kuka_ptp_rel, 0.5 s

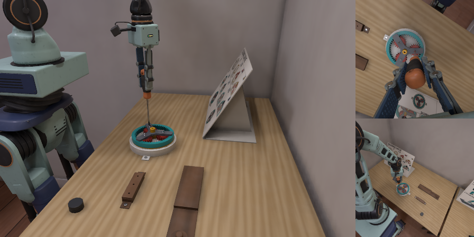R joints -37 15 -22 136 11 31 -39, 339 93 220, 0 0 -100, -71 71 0, 31. Torso joints 450. Base. Camera 600 -701 466, -17 89 -42, 98 19 -1

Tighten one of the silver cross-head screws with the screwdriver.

PTP_REL {A1 11.88, A2 -0.37, A3 12.38, A4 -0.77, A5 -6.18, A6 0.00, A7 -53.84}
GRIP(20.1)
